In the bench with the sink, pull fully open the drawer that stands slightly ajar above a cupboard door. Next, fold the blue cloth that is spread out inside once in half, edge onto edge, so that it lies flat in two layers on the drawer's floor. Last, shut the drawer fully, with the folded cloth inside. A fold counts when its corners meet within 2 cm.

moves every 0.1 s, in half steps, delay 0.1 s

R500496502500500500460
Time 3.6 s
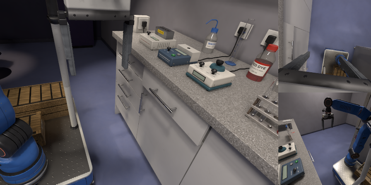C536 R478555343501600500411501455128

R507506511502500496460
R520520523505500490460
R537536539507500484460
R553550552509500479460
R560558562514500473460
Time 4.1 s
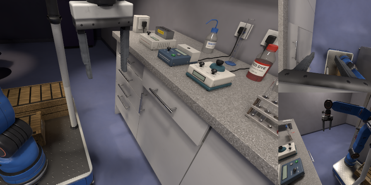C536 R485562349510599505411511455088

R564562566516500469460
R565562569516500469475
R568564567514500469500
R568562567514500469500
R566560567516500469500
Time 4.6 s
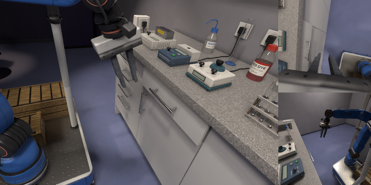C536 R501579366534593517418538458034

R566560567516500469500
R565562569516500469500
R565560569516500469500
R566560567516500469500
R562556562514500469500
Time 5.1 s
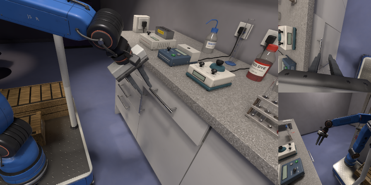C536 R518595382556578528430562465034

R558554560514500471500
R549542549512500477500
R536532537509500483500
R521514521505500488500
R507506511
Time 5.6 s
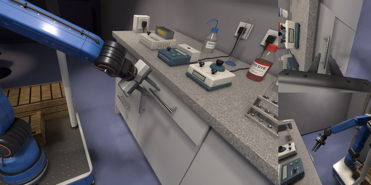C536 R529605393568565534442576471034

hold
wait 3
R500496502
R500494504
R498494504
hold
